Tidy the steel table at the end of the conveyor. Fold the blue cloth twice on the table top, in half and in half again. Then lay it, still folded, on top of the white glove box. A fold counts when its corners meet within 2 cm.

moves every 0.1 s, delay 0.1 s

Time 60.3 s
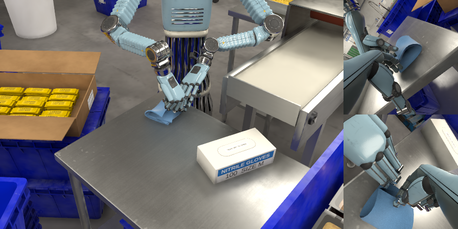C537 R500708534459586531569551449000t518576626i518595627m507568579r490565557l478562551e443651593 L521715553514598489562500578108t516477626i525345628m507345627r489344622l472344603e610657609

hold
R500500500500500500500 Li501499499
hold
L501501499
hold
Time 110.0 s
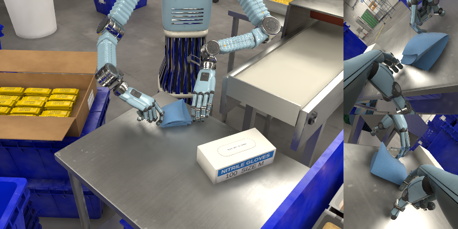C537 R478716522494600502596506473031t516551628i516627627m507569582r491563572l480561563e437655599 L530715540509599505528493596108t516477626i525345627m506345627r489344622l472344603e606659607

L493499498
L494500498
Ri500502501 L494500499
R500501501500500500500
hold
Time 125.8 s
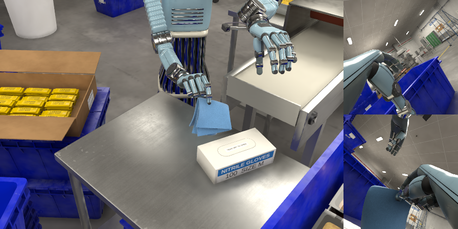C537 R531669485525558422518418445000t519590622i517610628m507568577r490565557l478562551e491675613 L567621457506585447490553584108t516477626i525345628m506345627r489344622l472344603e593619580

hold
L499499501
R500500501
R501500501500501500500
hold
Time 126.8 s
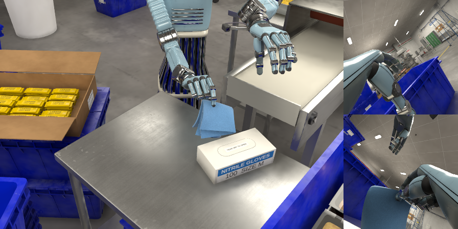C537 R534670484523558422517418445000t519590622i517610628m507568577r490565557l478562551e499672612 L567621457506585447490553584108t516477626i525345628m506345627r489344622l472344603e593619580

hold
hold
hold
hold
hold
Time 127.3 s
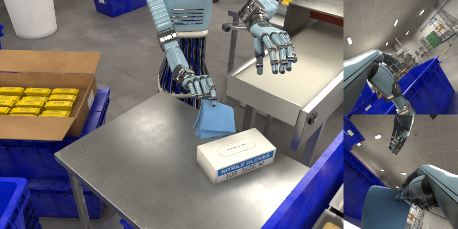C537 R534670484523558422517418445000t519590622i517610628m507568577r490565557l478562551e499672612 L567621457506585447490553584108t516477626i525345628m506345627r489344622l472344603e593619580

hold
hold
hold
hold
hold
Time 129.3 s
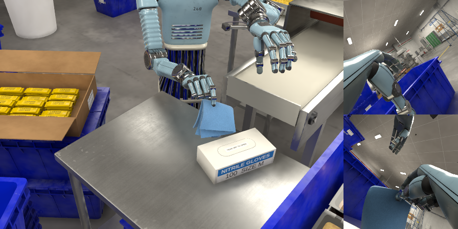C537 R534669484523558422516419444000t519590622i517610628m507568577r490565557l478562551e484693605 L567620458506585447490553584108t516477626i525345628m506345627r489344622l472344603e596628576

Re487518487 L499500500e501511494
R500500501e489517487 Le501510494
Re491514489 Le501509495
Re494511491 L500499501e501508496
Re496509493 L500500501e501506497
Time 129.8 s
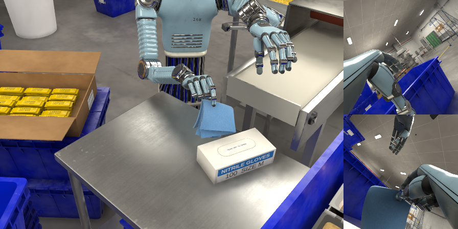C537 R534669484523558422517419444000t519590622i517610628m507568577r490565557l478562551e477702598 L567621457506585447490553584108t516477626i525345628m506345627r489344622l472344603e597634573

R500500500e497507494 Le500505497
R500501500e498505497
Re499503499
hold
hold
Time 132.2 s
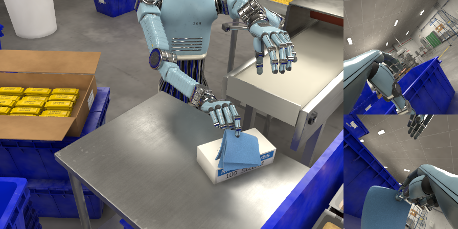C537 R549678454523562425518422441000t519590622i517610628m507568577r490565557l478562551e493677575 L567621458506585447490553584108t516477626i525345628m506345627r489344622l472344603e597636572

R492511513503500501500e493527514
R489509517e488530516
R489508518502500501500e481524512
R490509518503500501500e474519508
R491510519503500501500
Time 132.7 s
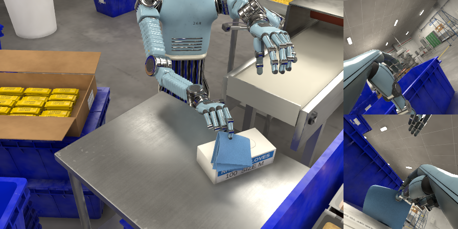C537 R545684461522566428519425437000t519590622i517610628m507568577r490565557l478562551e488688580 L567621457506585447490553584108t516477626i525345628m506345627r489344622l472344603e597636572

R491512519503500501500
R491512518504500501500
R491513516504500501500
R492513514504500502500
R494513512504500502500
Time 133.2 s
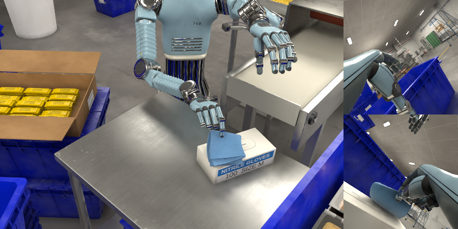C537 R540691471520571432520429432000t519590623i517610628m507568577r490565557l478562551e475695584 L567621458506585447490553584108t516477626i525345628m506345627r489344622l472344603e597636572

R495512510503500501500t499511495i502482496m500499497
R497507506t498501500i501489498m500500498r500500502l501500502
Rt498483504i500500499m500500502r500498509l501499504
Rt498475504i499507500m500500503r501496510l502499510
Rt498475503i499509500r500499510l501499506
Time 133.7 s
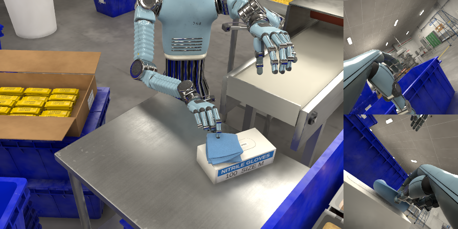C537 R538695475519573434521432430000t519581625i517610627m507567578r490563563l478561554e471698587 L567621458506585447490553584108t516477626i525345628m506345627r489344622l472344603e597636572

Rt497483501m501501502
R500499500t498493500i500502500m501501502r500502504l500500502
Rt499497500r500501502
R499499501t499495500i500503500m500502501l501500502
R498498503501500500500l501500502
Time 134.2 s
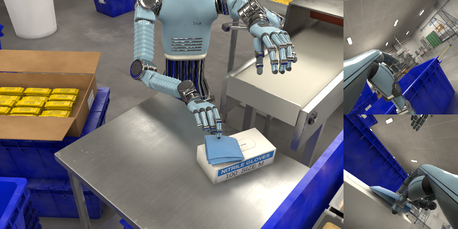C537 R538695475519573435521432430015t517561627i516618628m507567581r491563571l479561561e471697586 L567621457506585447490553584108t516477626i525345628m506345627r489344622l472344603e597636572

R497498507502500500500t499496500
R495497511
R493496514
R492491517499499500500
R491484517498499500500
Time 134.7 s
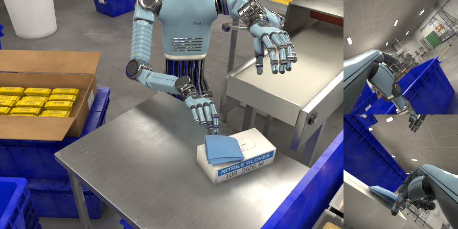C537 R536693480519574436521433429019t517558627i516621627m507568581r491563572l479561562e466698588 L567621457506585447490553584108t516477626i525345628m506345627r489344622l472344603e597636572

R491476516498500499500
R493469513498500499500e489495498
R496463508498500500500e492490492
R498463504498500500500e495487489
R499478502e497491493
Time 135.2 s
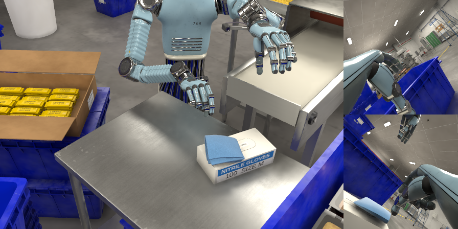C537 R532677487520571433521430432019t517558627i516621627m507568581r491563572l479561562e458697588 L567621458506585447490553584108t516477626i525345628m506345627r489344622l472344603e597636572

R500492501
hold
hold
Li500499499
Lt500502500i500497498m500499500
Lt500505499i500492495m500495497r500497498l500499499
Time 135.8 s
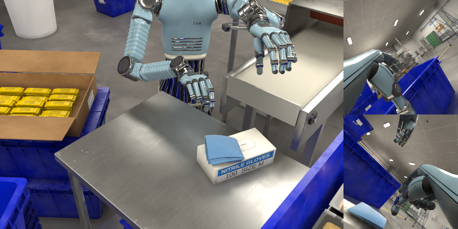C537 R532674487520571433521430432019t517558627i516621627m507568581r491563572l479561562e457694586 L567621458506585447490553584108t516477626i525345627m506345627r489344622l472344603e597636572

Lt500510496i500488493m500489494r500491495l500495495
Lt500512493i500488492m500488492r500488493l500493493
Lt500509494m500490493r500488493l501494494
Lm500495496r500493495l499492491
Lt500502498
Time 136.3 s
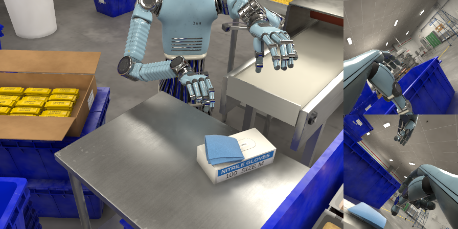C537 R532674487520571433521430432019t517558627i516621627m507568581r491563572l479561562e457694586 L567621458506585447490553584108t516490620i525330618m506331618r489331615l473338597e597636572

hold
R497499500500501500500 L498502500501500500500
R485497501503507500500 L491512500504500501500
R472496501506512500500 L485522499507501501500
R465495501507514501500 L482527499509501501500
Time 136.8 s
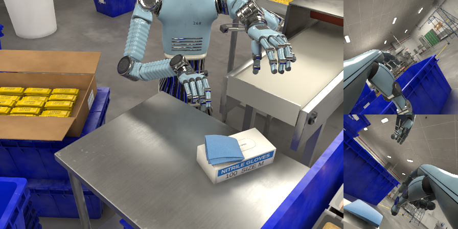C537 R528673487516573433516432429019t517558627i516621627m507568581r491563572l479561562e457694586 L565625458506587451490549586108t516491619i525330618m506330618r488329613l472334592e596636571

R464495502508515501500 L481529499509501501500
R464495503508516501500 L481529500509502501500
R463496503507516502500 L482531500510502501500
R460496503504515501500e497501501 L481532500511501501500
R457497505502514501500 L480534500511501501500
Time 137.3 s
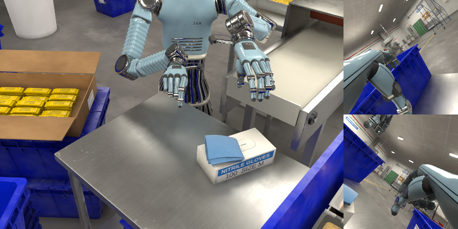C537 R506671489497581442495442419019t517558627i516621627m507568581r491563572l479561562e454692585 L554642458503595468492532594108t516491619i525330618m506330618r488329613l472334592e588639569

R457498506500513501500 L479535501510502501500
R460498506499512500500 L480536501510502501500
R462498507499511500500 L481535501510501501500
R467499506500509501500 L481534502509501500500
R482499504500506501500 L481533503508501500500
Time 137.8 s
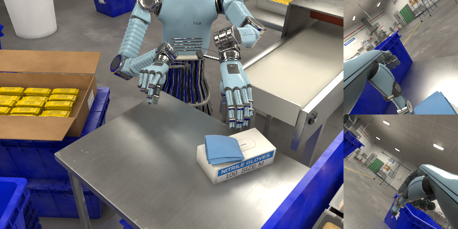C537 R484670492484581444477441422019t517558627i516621627m507568581r491563572l479561562e449694589 L543662459501599488494512599108t516491619i525330618m506330618r488329613l472334592e578642566

L484533502508501500500
R500500500 L488532501508501501500
L490531501507501501500
L493529501504501500500
L496527501502501500500
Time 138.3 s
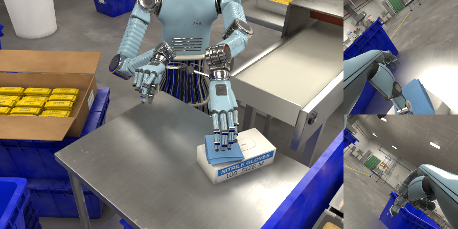C537 R480670493482581444475441423019t517558627i516621627m507568581r491563572l479561562e447694590 L535681460500600502496498600108t516491619i525330618m506330618r488329613l472334592e566645566

R501499501 L498523501502500500500
L499519501
L499510501
hold
L501499500500500500500
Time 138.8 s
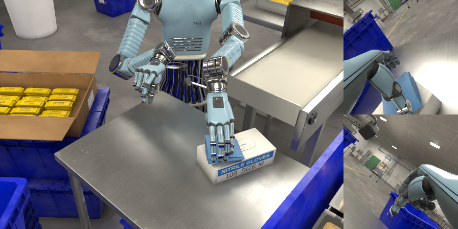C537 R481670493482581444475441423019t517558627i516621627m507568581r491563572l479561562e447694589 L534691461500600505497495600108t516491619i525330618m506330618r488329613l472334592e563649566

L500499500
R500500500
hold
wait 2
L500499501
hold
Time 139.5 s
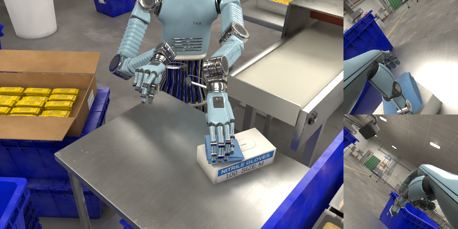C537 R481670493482581444475441423019t517558627i516621627m507568581r491563572l479561562e447694589 L534691461500600505497495600108t516491619i525330618m506330618r488329613l472334592e563648566

hold
L501506499501499500500
L501512499502498500500
L500514499502498500500
L500514499501498500500
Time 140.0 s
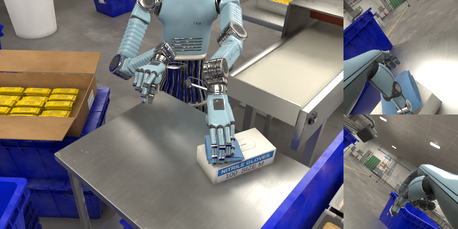C537 R481670493482581444475441423019t517558627i516621627m507568581r491563572l479561562e447694589 L535693461500600507495493600108t516491619i525330618m506330618r488329613l472334592e560648566

L500512500
L500509500500499500500
L501505500
hold
hold
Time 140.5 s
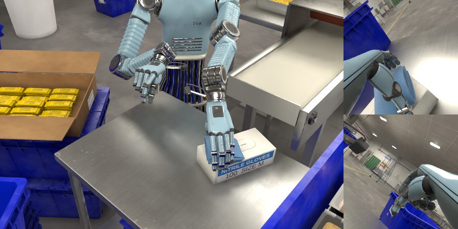C537 R481670493482581444475441423019t517558627i516621627m507568581r491563572l479561562e447694589 L535699460499600508493492599108t516491619i525330618m506330618r488329613l472334592e554647567

Lt500499501i500501501r500506504l500503504
Lt500496502i500503502m500502501
Lt500498501i500501501m500501501
Lt500500499i500501501m500502502r500498499l500498498
L500499500t500499500m500499500r500501501l500501501
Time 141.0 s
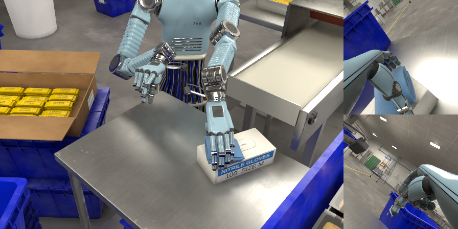C537 R481670493482581444475441423019t517558627i516621627m507568581r491563572l479561562e447694589 L535699460500600508493492599108t516488620i525331619m506331618r489334617l472337595e554647567

L500498500t500496502i500503502m500501500r500502501
L500497500i500505503m500505503r500503502l500502503
L500497500i500505504r500502501
L500498501t500497502i500505503m500504503r500503502l500501501e508503499
L500498501t500497502i500504502m500504503r500503502e511505499
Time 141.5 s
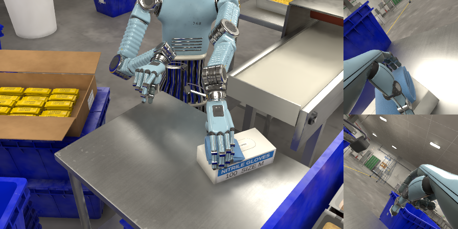C537 R481670493482581444475441423019t517558627i516621627m507568581r491563572l479561562e447694589 L535698460499600508493492599108t516485622i524336623m506336622r489336618l472339597e553646567

L501499501t500497503i500505503m500504503r500505503l500503504e507503499
L500498501t500497503m500505503e503501500
Lt500497502i500504503m500505503r500505503l500503503
L500498501t500496501i500504502m500505502l500502502
Lt500498500m500501500r500505501l500503503
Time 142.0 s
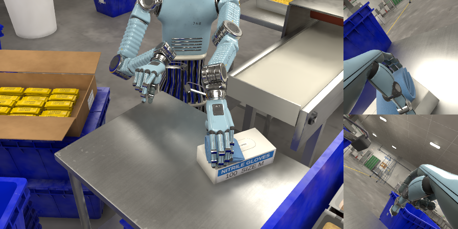C537 R481670493482581444475441423019t517558627i516621627m507568581r491563572l479561562e447694589 L535697461500600508493492599108t516480626i524343627m506342626r489343622l472343602e556647567

Lt500492502i500507502m500503500r500504500
Lt500487503i500510503m500504501
Lr500502500
Lt500490501i500510501m500509502r500508500l500505502
Lt500496499i500505499m500507501r500509500l500508502
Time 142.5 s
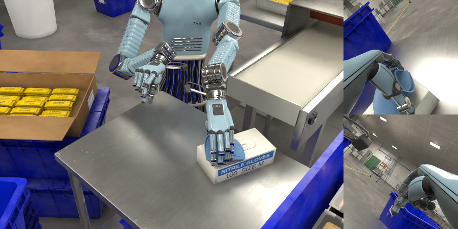C537 R481670493482581444475441423019t517558627i516621627m507568581r491563572l479561562e447694589 L535697460500600508493492599100t516467629i524353630m506348627r489348622l472346605e556647567

Lt500499499i500502499
Lt500502498m500502499r500504500l500504499
Li500499499r500503500l500502499
Lt500501498l500502499
Lt500499501r500503500l500502500
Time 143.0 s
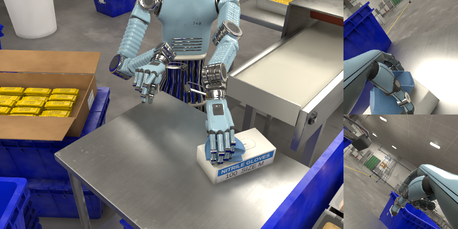C537 R481670493482581444475441423019t517558627i516621627m507568581r491563572l479561562e447694589 L535697460500600508493492599095t516467627i524357629m506355627r489358622l473356606e556647567

hold
hold
Lt500501500
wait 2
Li500500499
Le504497500
hold
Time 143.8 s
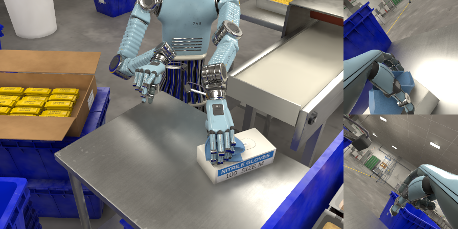C537 R481670493482581444475441423019t517558627i516621627m507568581r491563572l479561562e447694589 L535697460500600508493492599095t516467629i524357628m506355627r489360622l473357606e556647567

Lt500500499l500501500e503495500
hold
Lr500501500
Lt500499499
hold
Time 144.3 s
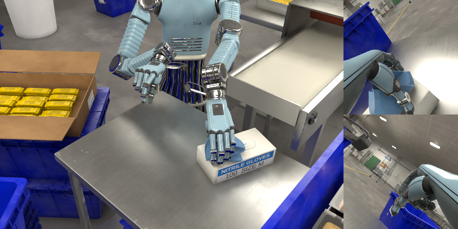C537 R481670493482581444475441423019t517558627i516621627m507568581r491563572l479561562e447694589 L535697461500600508493492599095t516468627i525357627m506355627r489360622l473358606e557645566

hold
hold
L500500501t500502500i500498500m500498500r500498500l500497499e505497500
L500499502t500511497i500488497m500489497r500486498l500489496e510497500
L501499504t500520494i500478493m500479493r500479494l499478488e514499499
L501500505t500521492i500478491m500478491r500477493l499479486
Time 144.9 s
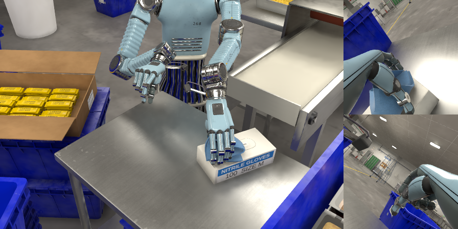C537 R481670493482581444475441423019t517558627i516621627m507568581r491563572l479561562e447694589 L535697461500600508493492599108t516473625i525349626m506348626r489352621l473350604e559644566

L500501506i500485493r500482493
L500501506t500506497
L499501506i500498499
L499501506
L500501507
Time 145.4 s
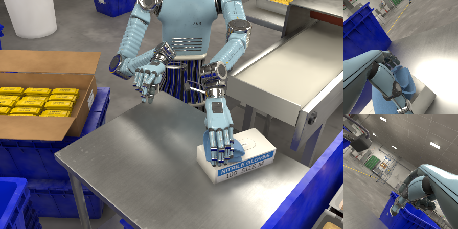C537 R481670493482581444475441423019t517558627i516621627m507568581r491563572l479561562e447694589 L535698464500600507493493599108t516490620i525330618m506330618r489330613l471333591e567645566

L500501507
L500501506
L500502506
L500503506
L500503506
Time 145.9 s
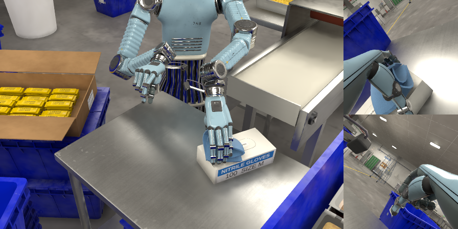C537 R481670493482581444475441423019t517558627i516621627m507568581r491563572l479561562e447694589 L535699467500600507493493599108t516490620i525330618m506329618r489330613l471333591e573645566

hold
hold
hold
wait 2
Li500500501m500501501
R496499505 L500495499
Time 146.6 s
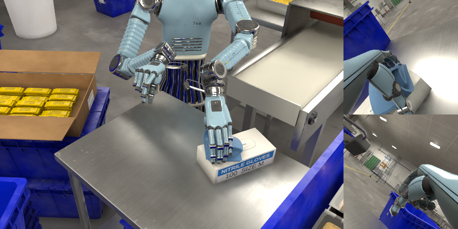C537 R481670493482581444475441423019t517558627i516621627m507568581r491563572l479561562e447694589 L535699468500600508493492599108t516490620i525330617m506329617r489330613l471333591e574645566

R490499513500502500500 L500487497m501501501
R485498518500504500500 L500481497
R484498519500504500500 L500478499m500500499
R484499519500504500500 L500476501
R484498519500505500500 L500475502i500500499
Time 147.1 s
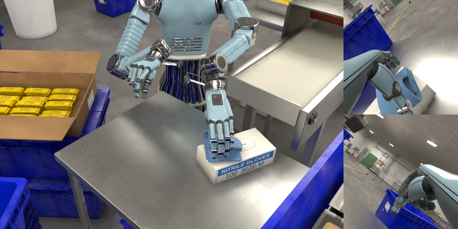C537 R474670501479581445471441424019t517558627i516621627m507568581r491563572l479561562e444696593 L535691467499600508493492599108t516490620i525330618m507330618r489330613l471333591e573642566

R484498519500505500500 L500473505
R484498519500504500500 L499472510e511482502
R488498514500503500500 L499476517501500500500
R495499507 L498481524
L498489528502500500500
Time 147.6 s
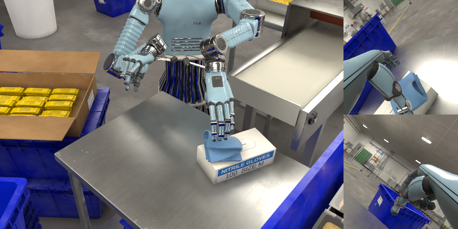C537 R466669510476581446466441427019t517558627i516621627m507568581r491563572l479561562e439698598 L534677473500600508493492599108t516490620i525330617m506330617r489330613l471333591e578634567

R500500500 L499495530504500500500
L499499530504501501500
L498500527504501501500
L499500519
L499501509
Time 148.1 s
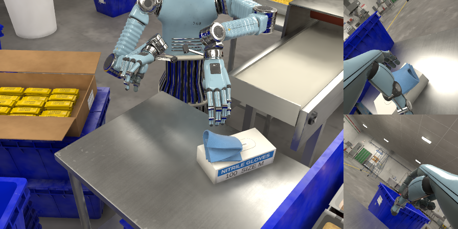C537 R466669510476581446466441427019t517558627i516621627m507568581r491563572l479561562e439698598 L533675488499599512493488599108t516490620i525330617m506330617r489330613l472333591e590631569

hold
hold
L500500501501500500500
L500499501
hold
